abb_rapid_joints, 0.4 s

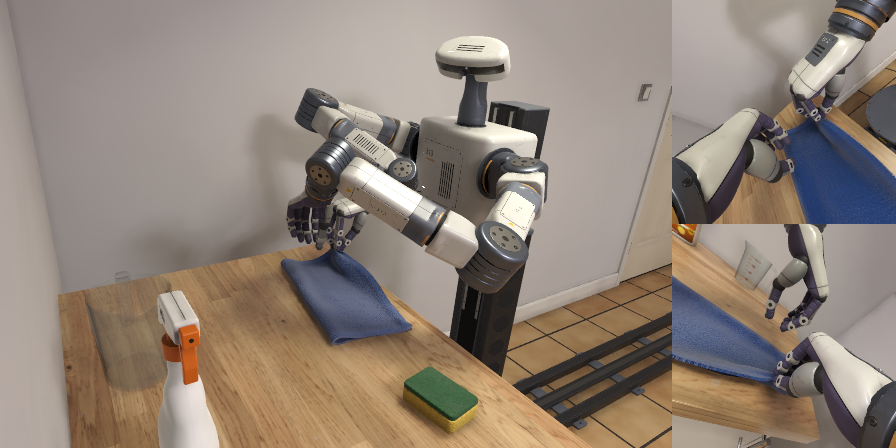R joints 108 1 -105 119 -130 99 -58, 458 77 59, 35 -2 -94, 94 -5 35, 0, tips 16 38 125, 22 50 126, 3 51 126, -13 47 122, -28 49 109. L joints 78 39 -57 90 106 -88 -41, 535 126 104, -1 0 -100, 5 100 0, 20, tips 15 -29 124, 21 -64 125, 4 -65 125, -13 -65 121, -28 -67 110. Torso joints 625. Camera 915 981 521, -41 -83 -38, -90 43 4
T_ROB_R: MoveAbsJ [108.2,1.0,-104.6,118.8,-129.6,99.4,-57.6], vmax, fine, tool0;
T_ROB_R: g_MoveTo 0.0;
T_ROB_R: Set_thumb [15.9,38.3,125.3];
T_ROB_R: Set_index [22.2,50.4,125.7];
T_ROB_R: Set_middle [3.3,51.0,126.3];
T_ROB_R: Set_ring [-12.6,46.7,121.9];
T_ROB_R: Set_little [-27.5,48.7,109.2];
T_ROB_L: MoveAbsJ [78.1,39.2,-57.4,90.2,106.3,-87.9,-41.3], vmax, fine, tool0;
T_ROB_L: g_MoveTo 20.0;
T_ROB_L: Set_thumb [14.8,-29.2,124.2];
T_ROB_L: Set_index [21.0,-63.9,125.2];
T_ROB_L: Set_middle [4.1,-64.5,125.4];
T_ROB_L: Set_ring [-12.6,-65.4,121.2];
T_ROB_L: Set_little [-28.0,-67.0,109.7];
Set_torso [624.5];

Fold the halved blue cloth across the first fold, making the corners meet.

T_ROB_R: MoveAbsJ [108.4,1.3,-104.2,118.4,-129.0,99.0,-58.3], vmax, fine, tool0;
T_ROB_R: Set_thumb [17.0,59.4,117.4];
T_ROB_R: Set_index [19.9,38.0,120.6];
T_ROB_R: Set_middle [4.5,44.0,122.7];
T_ROB_R: Set_ring [-12.6,47.4,121.8];
T_ROB_R: Set_little [-27.7,48.9,109.2];
T_ROB_L: g_MoveTo 20.3;
T_ROB_L: Set_thumb [14.8,-28.9,124.2];
T_ROB_L: Set_index [21.0,-64.0,125.2];
T_ROB_L: Set_middle [4.1,-64.7,125.4];
T_ROB_L: Set_ring [-12.6,-66.1,121.3];
T_ROB_L: Set_little [-27.9,-67.2,109.7];
